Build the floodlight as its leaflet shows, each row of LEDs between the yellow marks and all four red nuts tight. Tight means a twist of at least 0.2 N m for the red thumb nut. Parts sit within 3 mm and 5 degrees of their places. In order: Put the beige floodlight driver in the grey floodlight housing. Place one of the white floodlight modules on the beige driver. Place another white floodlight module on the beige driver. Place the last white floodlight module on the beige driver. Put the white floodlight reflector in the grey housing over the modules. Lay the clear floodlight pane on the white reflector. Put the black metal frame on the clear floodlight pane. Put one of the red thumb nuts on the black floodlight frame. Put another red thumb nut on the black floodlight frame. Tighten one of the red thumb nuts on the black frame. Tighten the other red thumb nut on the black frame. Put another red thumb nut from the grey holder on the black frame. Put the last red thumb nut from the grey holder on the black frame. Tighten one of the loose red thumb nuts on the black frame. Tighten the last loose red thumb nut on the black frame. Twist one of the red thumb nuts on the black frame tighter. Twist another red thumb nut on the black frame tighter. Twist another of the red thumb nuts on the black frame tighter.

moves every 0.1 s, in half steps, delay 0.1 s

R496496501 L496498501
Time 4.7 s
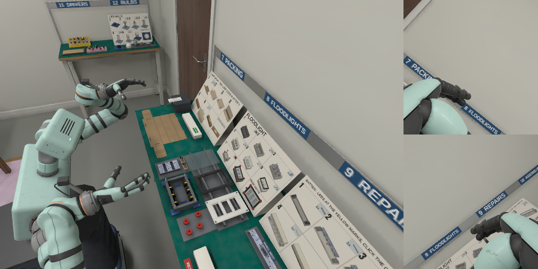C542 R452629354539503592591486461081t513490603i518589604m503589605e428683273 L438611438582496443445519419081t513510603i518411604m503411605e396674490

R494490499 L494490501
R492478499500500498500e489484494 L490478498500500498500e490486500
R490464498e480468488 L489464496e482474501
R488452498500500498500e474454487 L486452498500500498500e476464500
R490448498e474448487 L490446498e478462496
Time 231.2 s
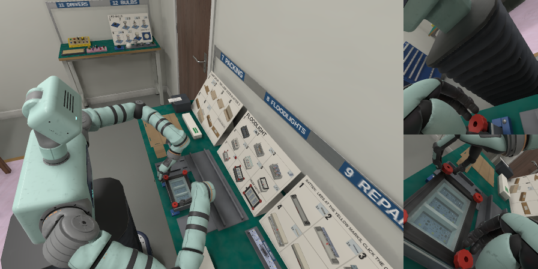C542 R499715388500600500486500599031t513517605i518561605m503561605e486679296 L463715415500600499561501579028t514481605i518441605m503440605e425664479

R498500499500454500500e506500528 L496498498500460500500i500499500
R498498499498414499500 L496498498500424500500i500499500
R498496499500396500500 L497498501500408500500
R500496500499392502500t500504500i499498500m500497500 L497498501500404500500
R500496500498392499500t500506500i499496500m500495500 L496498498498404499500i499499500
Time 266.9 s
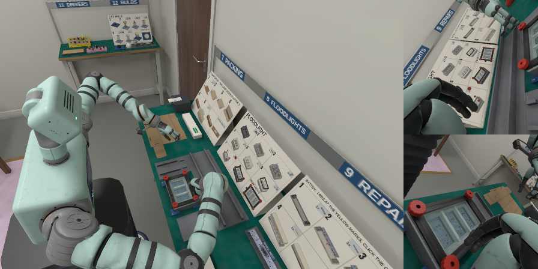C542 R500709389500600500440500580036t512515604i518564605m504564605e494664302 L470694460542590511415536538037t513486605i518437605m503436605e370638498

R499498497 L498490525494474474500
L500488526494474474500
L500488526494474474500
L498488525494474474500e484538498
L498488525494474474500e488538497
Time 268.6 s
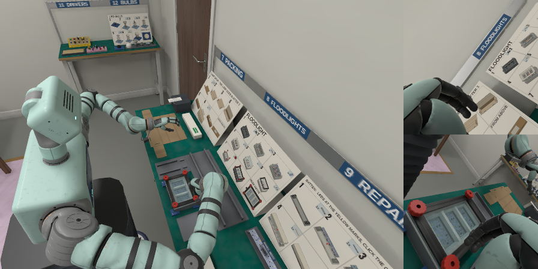C542 R500709389500600500440500580036t512515604i518564605m504564605e494664303 L471688475571564528435575492037t513486605i518437605m503436605e361659496

hold
hold
hold
R497512497t500503500i500499500m500499500
R498528495499500497500t501509499i500495500m500497500
R498530495t500503500i500499500m500499500
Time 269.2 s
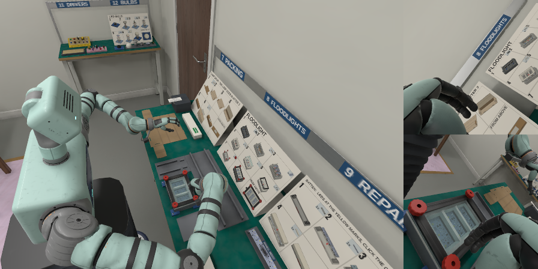C542 R500711388500600500440500580035t513516604i518563605m504563605e493666302 L471688475571564528435575492037t513486605i518437605m503436605e361660496

R497522497500502500500t501510498i500494499m500496499
R499510497t500502500i500497500m500496500
R499502497500502500500t500507500i500492500m500490500
R498498499500504500500t500503500i500498500m500499500
Rt501518494i499490497m500497498
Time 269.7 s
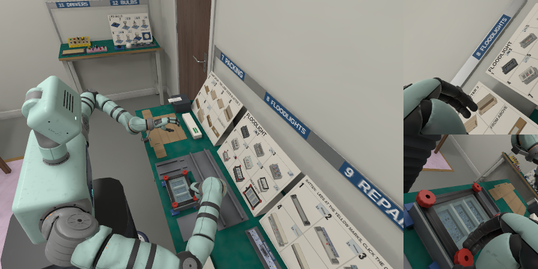C542 R500716388500600499442501581021t513523604i518556605m504556605e492668302 L471688475571564528435575492037t513486605i518437605m503436605e361660496

R498498499500502500500t503531485i499483493m500494496
R498498499500508500500t504535481i499479491m500491495
R497496501501532498500t504535482i499478491m500489496
R498496504501556498500i499477491m500487496
R501496503500576500500i501477490
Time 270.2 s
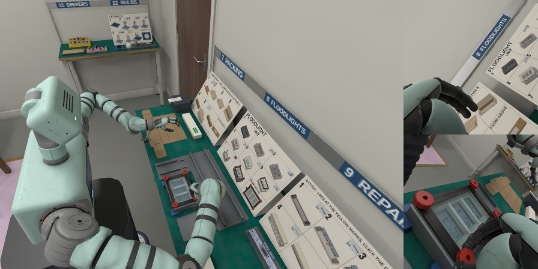C542 R499716388501600499457501590017t513527603i515555604m503556604e492667298 L471688475571564528435575492037t513486605i518437605m503436605e361660496

R501496503500588500500t504534481m501488496
R501496503503594499500t506535481i497482492m501487495e494502478
R506498500503598499500
R509498499502598501500
R504496502501594498500t512534481i494487494m500485494
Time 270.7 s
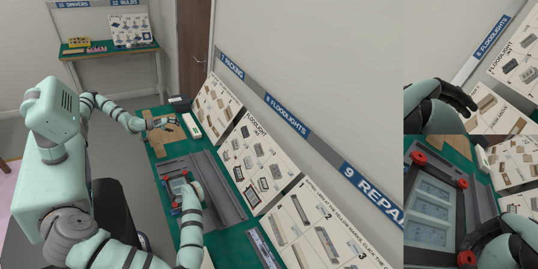C542 R499716388499600499540502592012t507527603i524547603m504557605e490668294 L471688475571564528435575492037t513486605i518437605m503436605e361660496

R503494503501588498500
R506494502501576498500t517532482i492488494m500483492
R509494499499546497500
R511494494499518497500t521532482m502480491
R510496491t519533482i498484492m503483493
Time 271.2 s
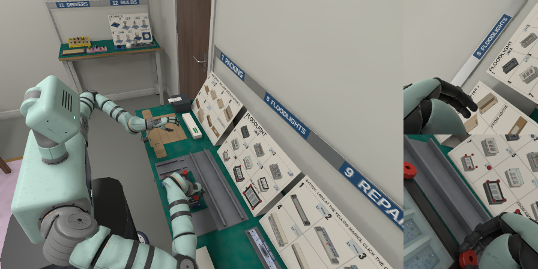C542 R498716390499600500585501552014t506528603i519550604m501558605e491673302 L471688476571564528435575492037t513486605i518437605m503436605e361660496

hold
Rt508526489i498486494m502490496
Rt500510497i496494498m500497499
Rt495500500i497500500m499502500
Rt497499499i498500500m499503500
